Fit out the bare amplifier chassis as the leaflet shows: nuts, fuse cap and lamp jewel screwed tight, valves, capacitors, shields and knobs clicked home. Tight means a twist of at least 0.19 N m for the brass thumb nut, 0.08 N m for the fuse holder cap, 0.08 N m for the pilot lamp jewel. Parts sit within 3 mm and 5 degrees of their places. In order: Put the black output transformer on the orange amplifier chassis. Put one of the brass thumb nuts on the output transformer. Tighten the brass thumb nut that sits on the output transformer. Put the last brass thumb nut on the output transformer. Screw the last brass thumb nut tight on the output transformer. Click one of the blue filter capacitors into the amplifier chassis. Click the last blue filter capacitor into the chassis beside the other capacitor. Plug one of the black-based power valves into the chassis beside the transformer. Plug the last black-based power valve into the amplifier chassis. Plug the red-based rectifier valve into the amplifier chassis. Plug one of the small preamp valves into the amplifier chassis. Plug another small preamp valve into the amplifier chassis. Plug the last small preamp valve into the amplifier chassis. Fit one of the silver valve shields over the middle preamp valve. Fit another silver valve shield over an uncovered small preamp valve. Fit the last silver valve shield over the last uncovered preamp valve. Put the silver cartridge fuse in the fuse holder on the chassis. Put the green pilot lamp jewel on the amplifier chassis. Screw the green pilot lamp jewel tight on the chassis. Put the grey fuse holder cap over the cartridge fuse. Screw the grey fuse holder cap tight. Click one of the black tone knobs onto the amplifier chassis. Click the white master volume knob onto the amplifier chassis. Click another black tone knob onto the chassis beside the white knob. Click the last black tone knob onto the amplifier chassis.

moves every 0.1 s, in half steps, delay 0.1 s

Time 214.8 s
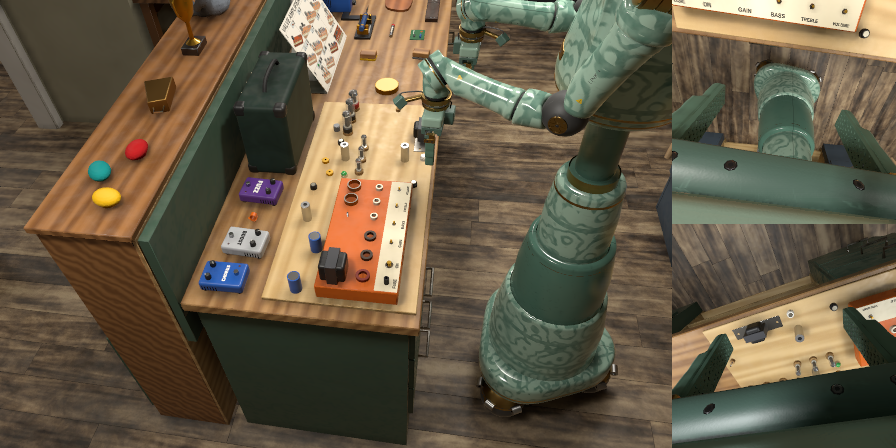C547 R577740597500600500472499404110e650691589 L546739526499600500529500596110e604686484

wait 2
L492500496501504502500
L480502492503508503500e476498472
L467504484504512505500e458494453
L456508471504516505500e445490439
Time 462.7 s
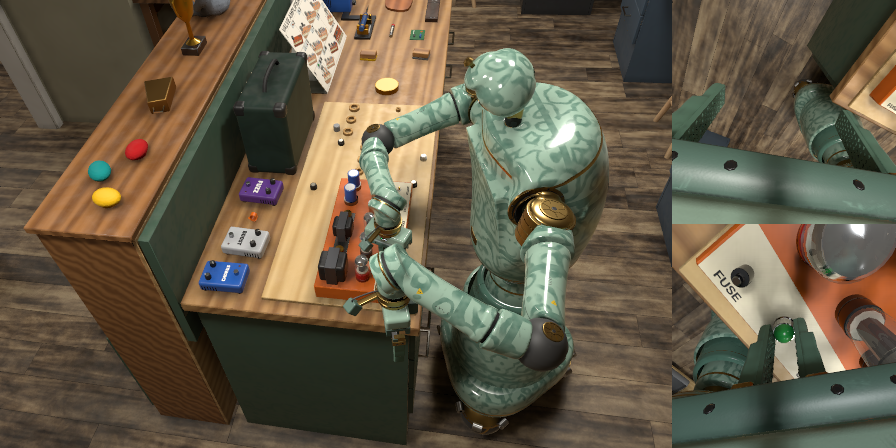C547 R514803489500600500420500560020e512757561 L512764410499600500493500600110e573732381

R502502502502622500500e494462501
R502502502500624500500
R502502502500624500500
R502502502502624500500
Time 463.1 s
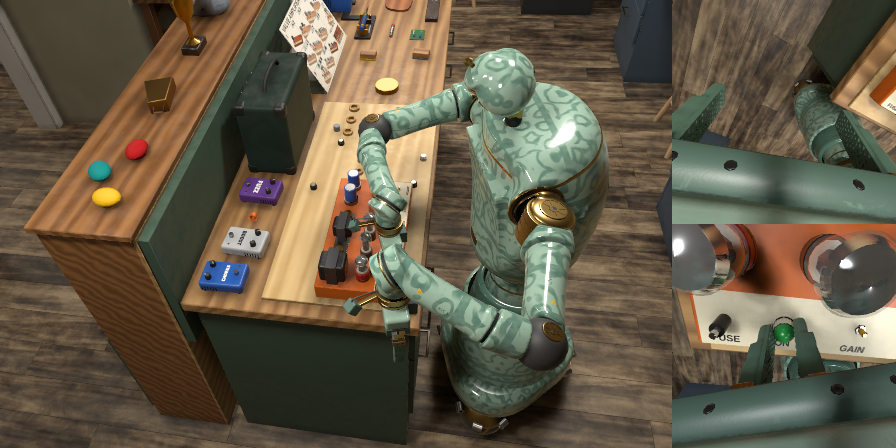C547 R514803489500600500496500600020e510748561 L512764410499600500493500600110e573732381

R502502502502622498500
R502502502500620500500
R500502502500622500500
R500500502500622500500
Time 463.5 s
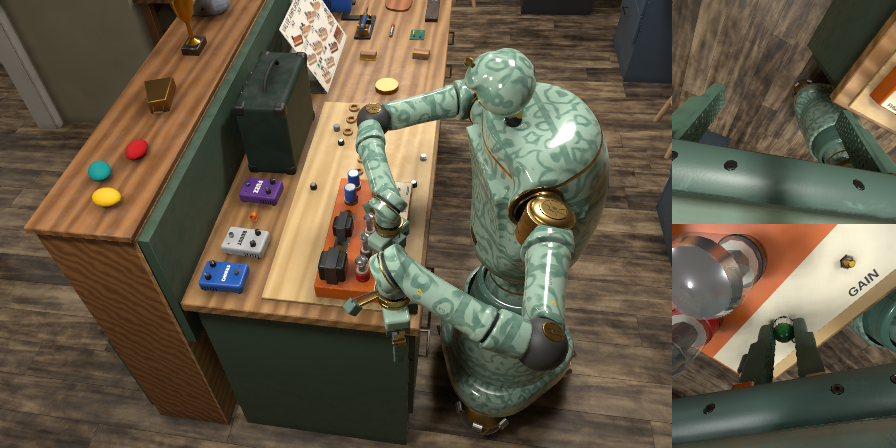C547 R514803488500600500576500565020e510739560 L512764410499600500492500600110e573732381

R500500502502624500500
R500500502502624500500
R500500502500622500500
R500500502500622500500
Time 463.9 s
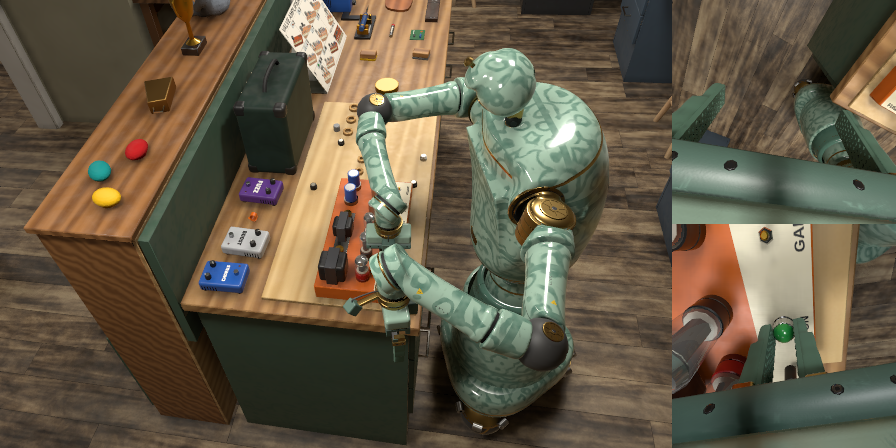C547 R514803488500600500598500481020e511730558 L512764409499600500492500600110e573732381

R500500502500624500500
R500500502500622500500
R500500502500622500500
R500500502500620500500
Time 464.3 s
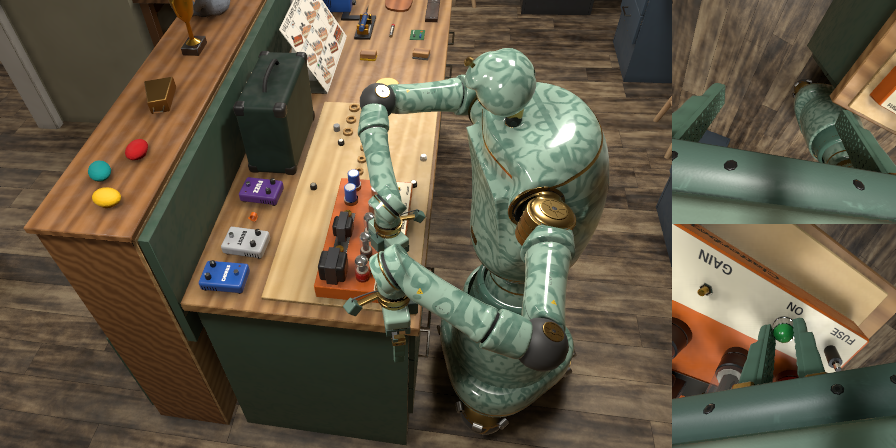C547 R513803488500600500546500411020e513721556 L512764410499600500492500600110e573732381

R502500502500622500500
R502500502500614500500
R502500502500572500500
R502500502500528500500
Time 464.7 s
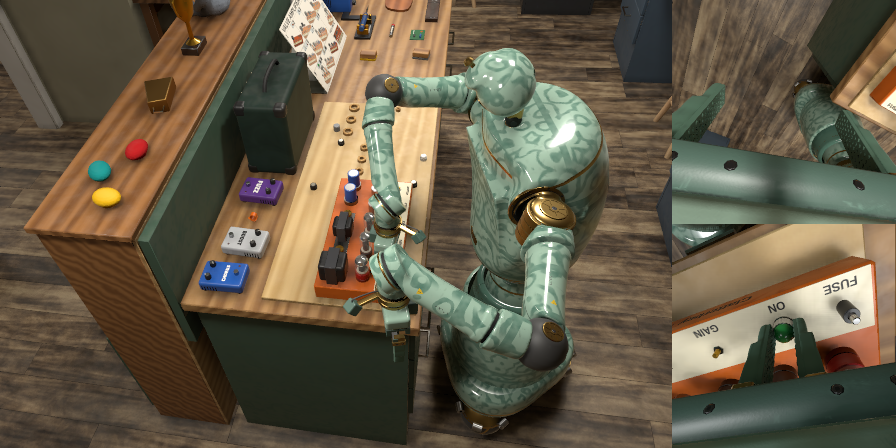C547 R513803488500600499462499408020e517712552 L512764410499600500492500600110e573732381

hold
hold
R502500502500450500515
R500500502500400500511
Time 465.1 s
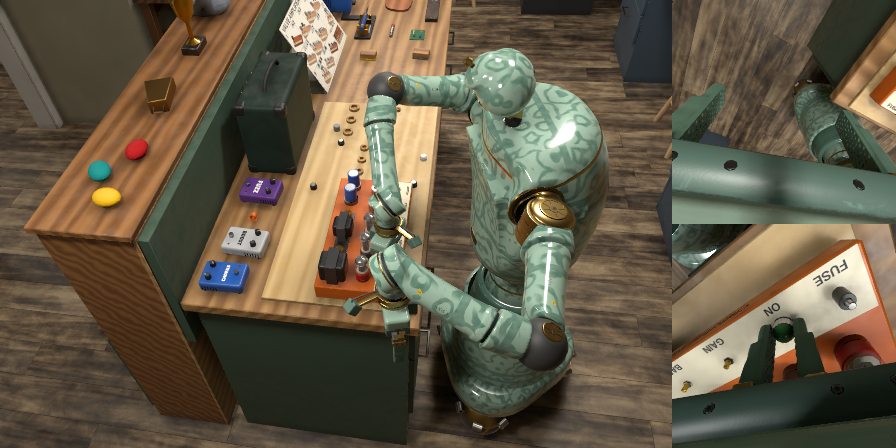C547 R513803489500600499450499413020e518711551 L512764409499600500493500600110e573732381

R500500502500378500500
R500500500500378500500
R502500498500378500500
R500498500500380500500
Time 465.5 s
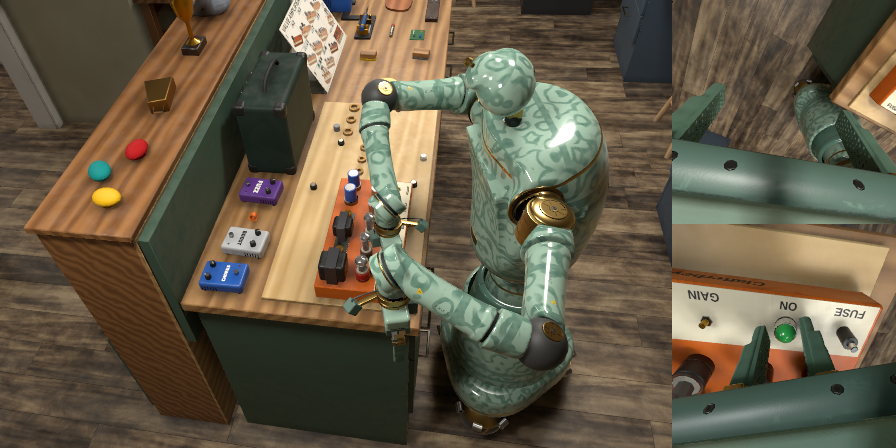C547 R513804488500600499528499404031e513720555 L512764410499600500493500600110e573732381

R500498500500378500500
R500500502500378502500
R502500500500378502500
R502500500500378500500
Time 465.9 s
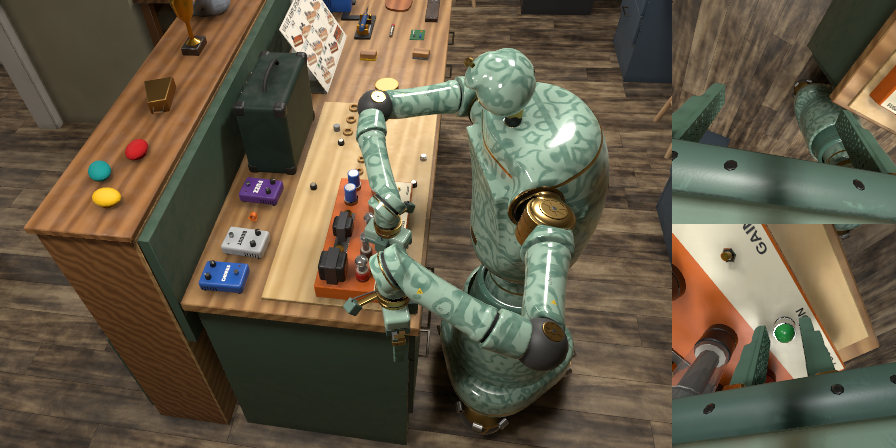C547 R514803488500600500592500461031e511729559 L512764410499600500493500600110e573732381

R502500500500378500500
R500500500500380500500
R502500500500380500500
R502500500500378500500
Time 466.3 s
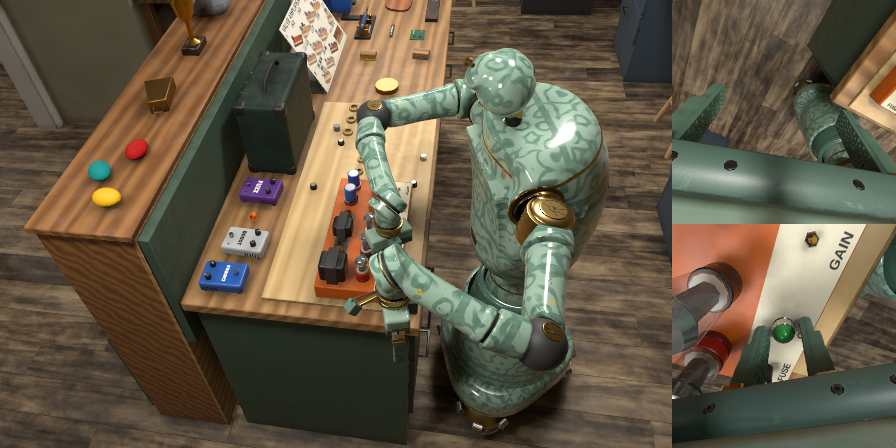C547 R514803488501600500588499547031e510738560 L512764410499600500492500600110e573732381

R502500500500378502500
R500500500500378502500
R500498500500378500500
R500498500500380500500
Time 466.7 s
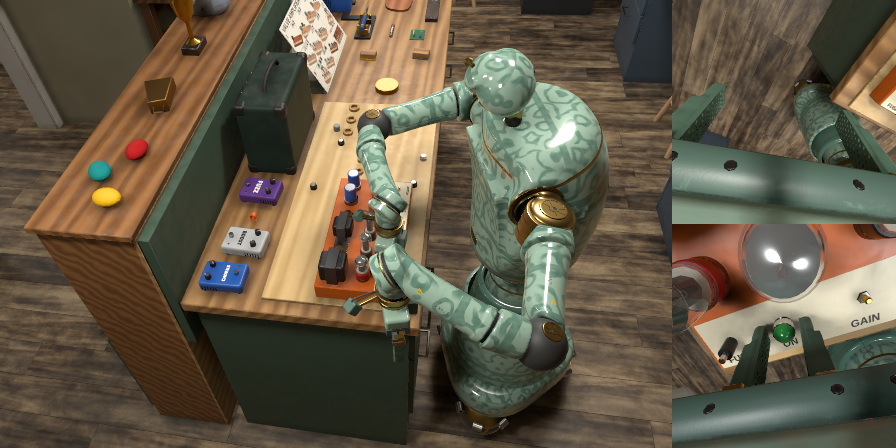C547 R514804489500600501518499598031e510746561 L512764410499600500492500600110e573732381

R502500502500378500500
R502500502500378500500e508546500
R502500500500380500500
R502500500500378500500
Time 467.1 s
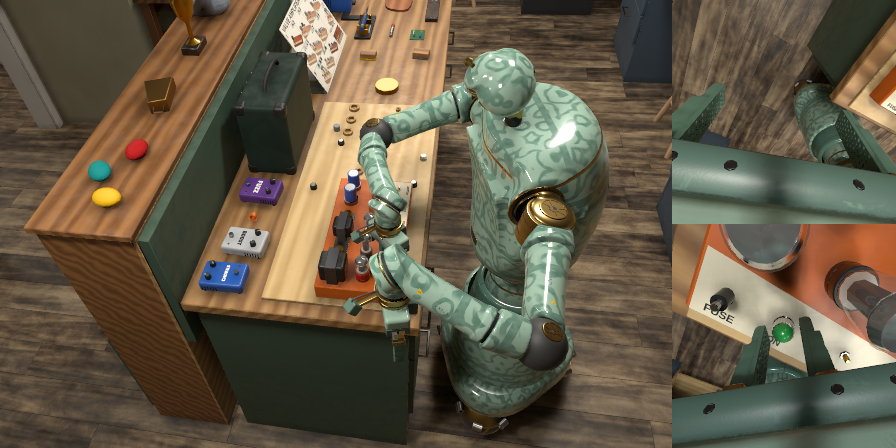C547 R514803489500600500435500576031e511755561 L512764410499600500493500600110e573732381

R502500500500378500500
R502500502500396500479
R500500502500478500500
R502500500498566500500e495486505
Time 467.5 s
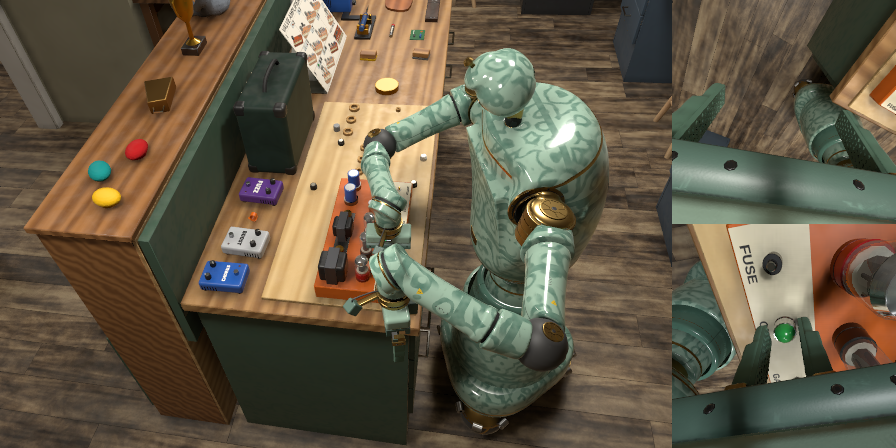C547 R513804489500600500400500503021e513762560 L512764410499600500493500600110e573732381

R502498500500612500500
R502498500500624500500
R502498500500624500500
R500498500500622500500e492464501
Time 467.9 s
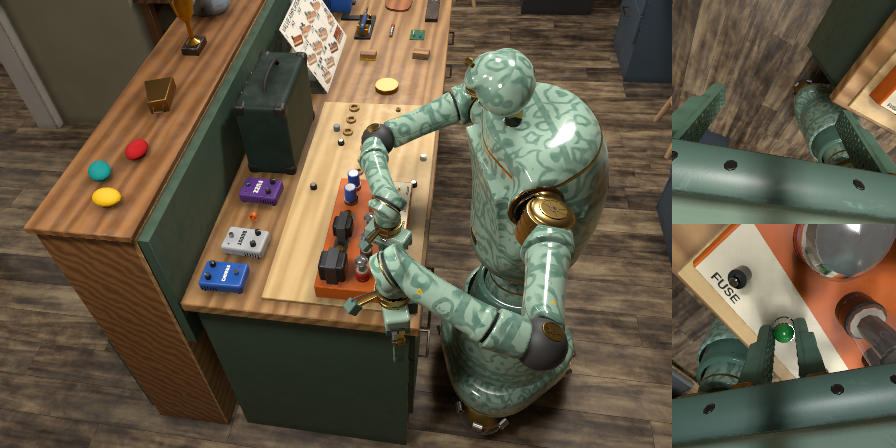C547 R514804489500600500422500563021e512756561 L512764410499600500493500600110e573732381

R500498500500624500500
R500498500500622500500
R500498500500624500500
R500498502500622500500
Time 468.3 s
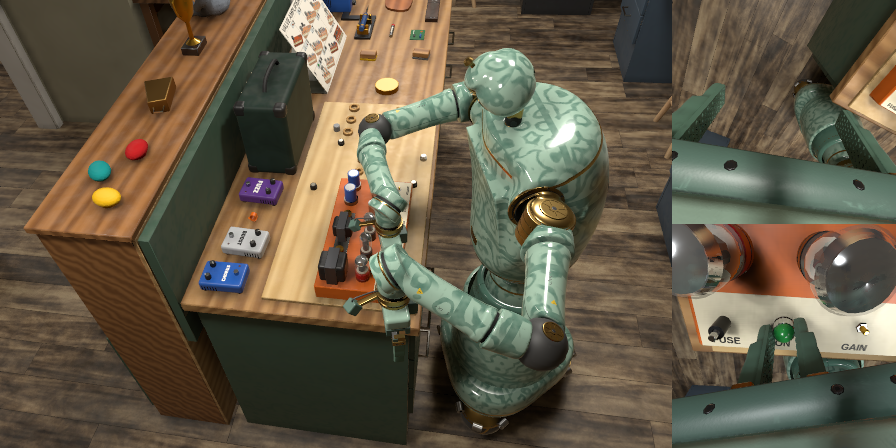C547 R514804489500600500500500600021e510748561 L512764410499600500492500600110e573732381

R500498502500620500500
R500498502500622500500
R500498502500624500500
R500498502502622500500
